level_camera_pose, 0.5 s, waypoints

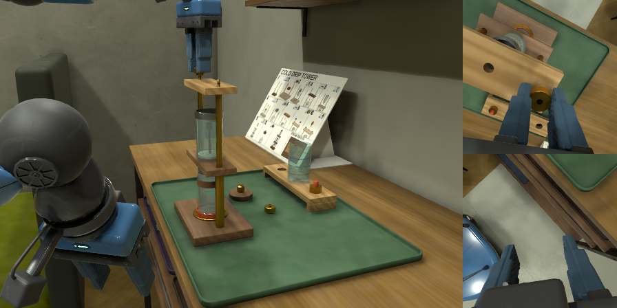R -134 284 418, 10 89 45, 98 0 -22, 50. L -64 55 803, 0 100 0, -57 0 82, 22. Base. Camera 378, 0 29 96, 100 0 0
R467571354510589545598500478050 L484514451500600500443500582022 B500500500

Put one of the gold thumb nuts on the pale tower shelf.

L484515451500600500443500582000
